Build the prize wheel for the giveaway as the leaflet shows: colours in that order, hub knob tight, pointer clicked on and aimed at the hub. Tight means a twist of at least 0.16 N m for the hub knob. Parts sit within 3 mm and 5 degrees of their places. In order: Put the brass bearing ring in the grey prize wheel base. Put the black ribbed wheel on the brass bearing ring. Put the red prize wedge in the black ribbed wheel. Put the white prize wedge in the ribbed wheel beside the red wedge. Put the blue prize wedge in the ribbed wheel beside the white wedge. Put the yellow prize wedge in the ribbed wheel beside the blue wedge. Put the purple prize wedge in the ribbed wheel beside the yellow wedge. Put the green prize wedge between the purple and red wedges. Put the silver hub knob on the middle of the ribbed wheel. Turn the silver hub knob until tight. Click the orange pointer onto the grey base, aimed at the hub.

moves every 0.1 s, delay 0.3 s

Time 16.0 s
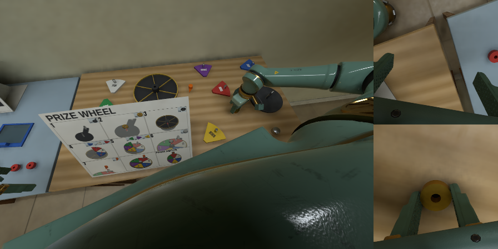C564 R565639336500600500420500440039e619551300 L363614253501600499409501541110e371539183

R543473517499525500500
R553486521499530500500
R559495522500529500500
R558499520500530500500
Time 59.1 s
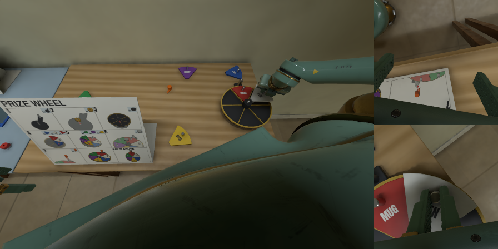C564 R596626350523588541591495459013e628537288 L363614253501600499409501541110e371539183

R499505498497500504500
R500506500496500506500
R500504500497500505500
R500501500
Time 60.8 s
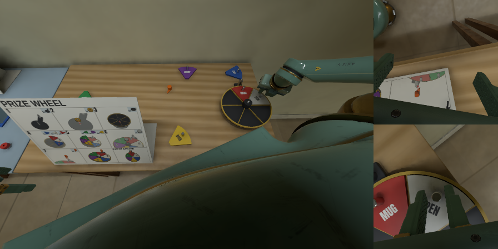C564 R595623352517592537591500459025e628535287 L363614253501600499409501541110e371539184

R482498556497508502500e468511546
R483498556497509502500
R484497556498509501500
R484505551498508501500
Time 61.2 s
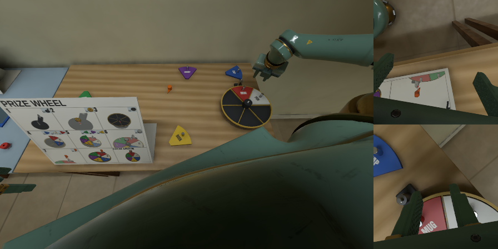C564 R589617373517594530586500450038e618541304 L363614253501600499409501541110e371539183

R485516546498507501500
R488524535499505501500
R493526519
R499521507
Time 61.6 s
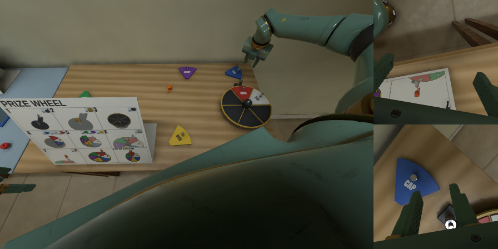C564 R582619395518595523580500439038e598546322 L363614253501600499409501541110e371539183

hold
hold
R501500500
hold
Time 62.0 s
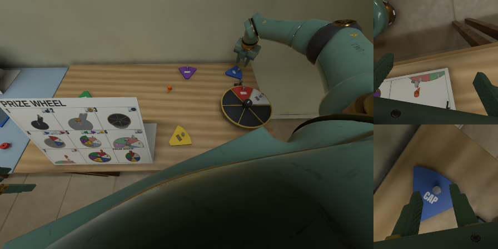C564 R579628403518596522578500437038e589551325 L363614253501600499409501541110e371539183

R500505500
R500513500
R500521499
R501524499
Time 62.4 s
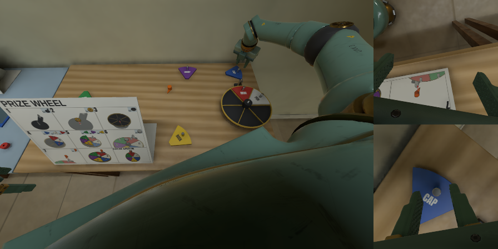C564 R579628403519596523578500437038e589552325 L363614253501600499409501541110e371539183

R501520499
R500512500
R500505500500500500462
hold
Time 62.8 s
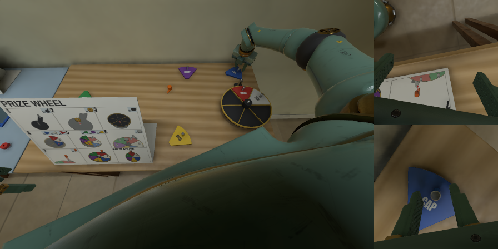C564 R579637403519596522578500437038e585557326 L363614253501600499409501541110e371539183

hold
hold
R500493500
R500481500
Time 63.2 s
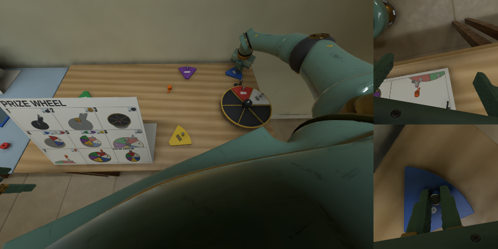C564 R579640403518596522578500437013e584558326 L363614253501600499409501541110e371539183

R501465494
R503451482
R506452466500504500500
R509465451500512499500
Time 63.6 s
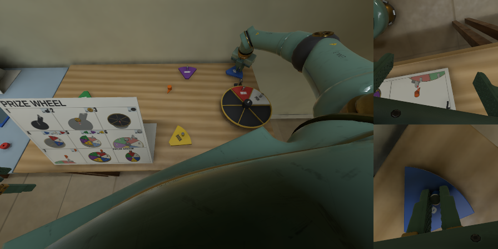C564 R579634403519596522578500437013e589553325 L363614253501600499409501541110e371539183

R512481440499517498500
R514492435498517497500
R516498434498516498500
R516499435499515498500
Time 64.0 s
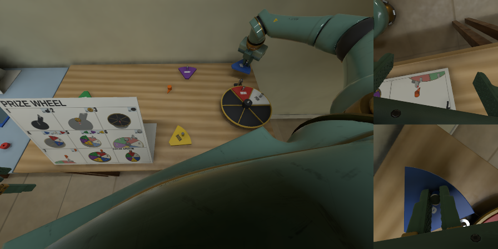C564 R582617387522595522571500429013e608542315 L363614253501600499409501541110e371539183

R518499435499515498500
R519500435498515498500
R519502435498516498500
R517502436498518498500
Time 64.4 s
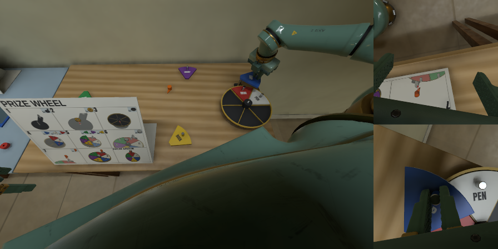C564 R588616360529594516553498415013e621539300 L363614253501600499409501541110e371539183

R513506446498515498500
R508513463
R504515480
hold
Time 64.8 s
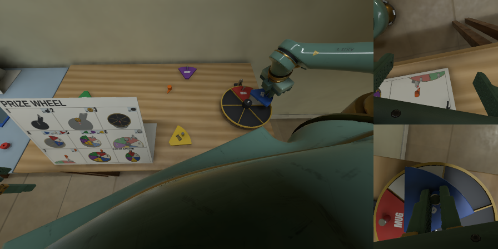C564 R595616334534594507532495405013e628536287 L363614253501600499409501541110e371539183

hold
R500499499
hold
R500506500
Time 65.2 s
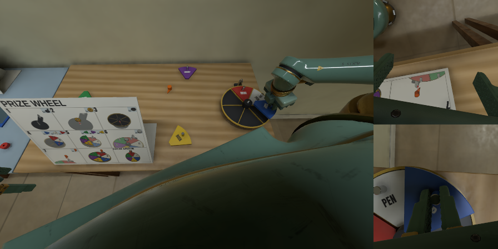C564 R597621326535594504528494404013e629535285 L363614253501600499409501541110e371539183

R501515500
R501520500
R501517500
R499512500
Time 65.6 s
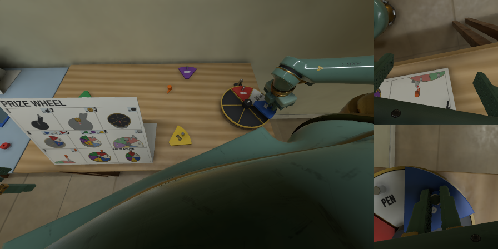C564 R597623326535594504528494404013e628536287 L363614253501600499409501541110e371539184

R498507501501500501500
R497506501502500504500
R499506500503500506500
R501505499503500506500
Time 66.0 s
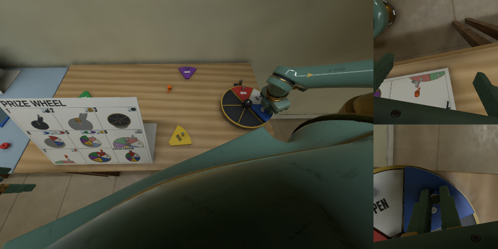C564 R597630326535594504528494404013e627538290 L363614253501600499409501541110e371539183

R501503499502500503500
hold
hold
R500500500500500500514
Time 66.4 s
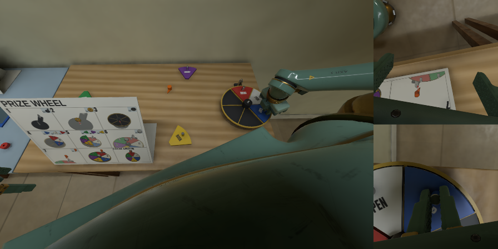C564 R596632327528596508529500404013e628536287 L363614253501600499409501541110e371539184

R500500500500500500512
hold
hold
R500498500
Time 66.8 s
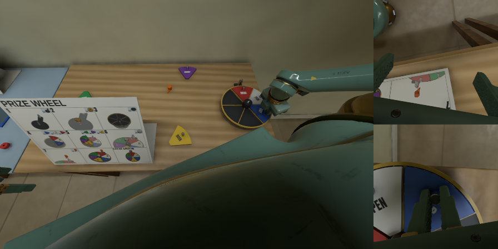C564 R596632326527596508528500404026e628536287 L363614253501600499409501541110e371539183

R499487500
R495475501500499500500e505497490
R479469503499496501500e501499498
R461471505499492503513e495504512
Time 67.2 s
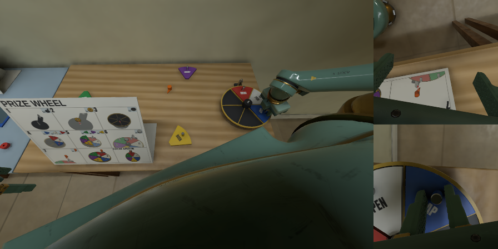C564 R596630326528596508529500404025e629536286 L363614253501600499409501541110e371539183

R446481506498488504500
R438492505497486504500
R434498504497485505500
R432500502497485505500e467513547
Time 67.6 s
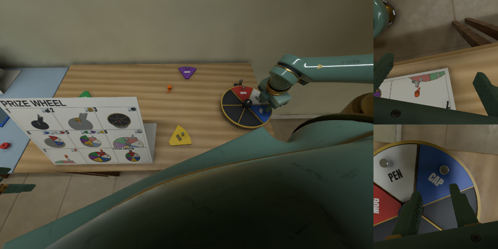C564 R582618328523597510539500408038e627537290 L363614253501600499409501541110e371538184

R431501498497485505500e461511547
R431500493497485505500
R433500485496485505500
R436498478496485505500
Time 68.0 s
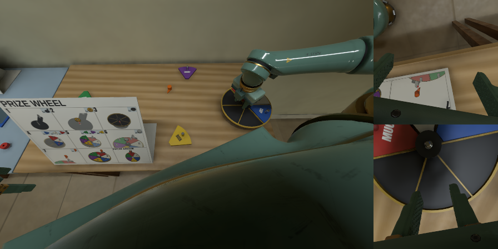C564 R553618329515598510558499419038e613543310 L363614253501600499409501541110e371539183

R441497471496486505500
R444497465496486505500
R446499461496486504500
R447502459495486504500
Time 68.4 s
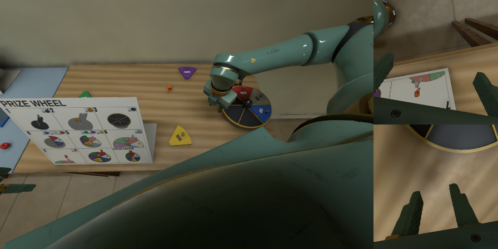C564 R526618321507600507574499433038e593548324 L363614253501600499409501541110e371539183

R449512463496488503500
R455523469497491503500
R472529482498496502500
R489529493
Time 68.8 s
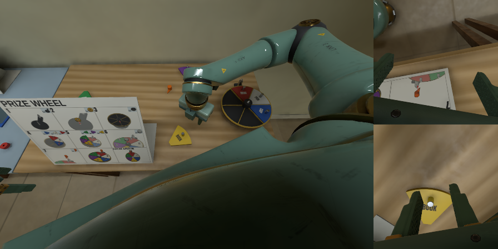C564 R501621303501600502587500450038e569555331 L363614253501600499409501541110e371539183

R498519499
R501508500
hold
hold
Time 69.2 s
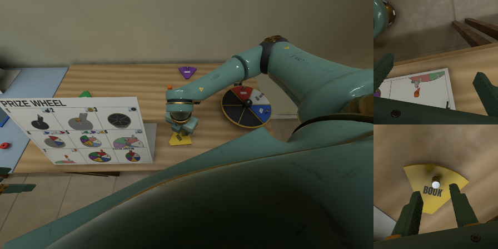C564 R496630300501600500588500452038e560562330 L363614253501600499409501541110e371539183

R500507500
R500515500
R501521499
R501521500
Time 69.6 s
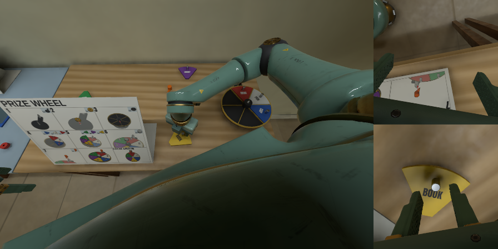C564 R496632300500600500588500452038e561563329 L363614253501600499409501541110e371539183

R501515500
R500507500500500500462
R500502500
hold
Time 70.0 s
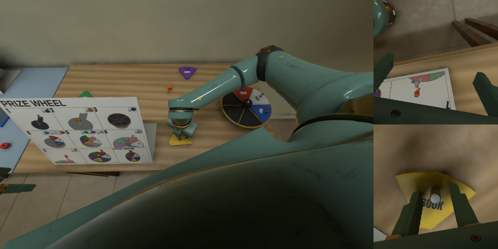C564 R496640300500600500588500452038e561567328 L363614253501600499409501541110e371539183

R501500500
R501498500
R500487500
R499472501
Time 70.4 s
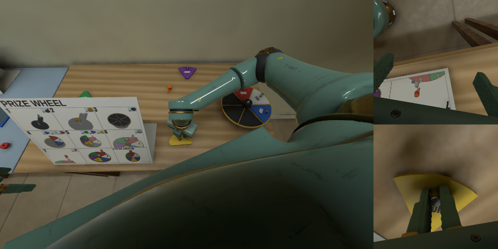C564 R496640300500600500588500452013e561568327 L363614253501600499409501541110e371539183

R500454501
R504444502
R519456506500505500500
R533476510500513500500e539488498
